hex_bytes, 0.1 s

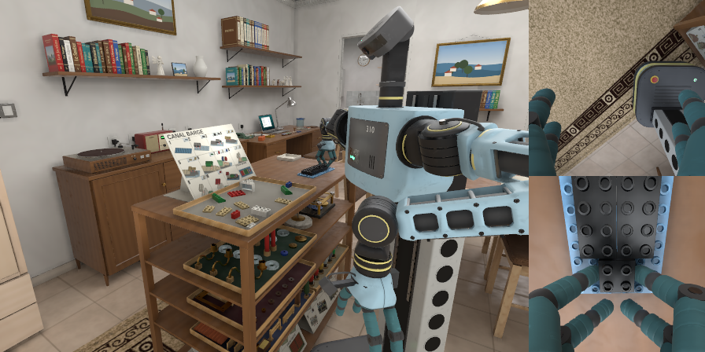R 335 393 1602, -2 100 -1, -76 -1 65, 27, tips 19 -21 131, 19 21 131, -19 11 128, -19 -11 128. L 175 422 436, 0 100 0, -20 0 98, 112, tips 19 66 131, 19 -66 131, -19 -66 131, -19 66 131. Base. Camera 421, 0 27 96, 100 2 0

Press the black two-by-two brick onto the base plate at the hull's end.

800800800800800800E508007F380280082180D80080E80A8007EB80D800800800800800800000800800800800800800800800800800800800800800800
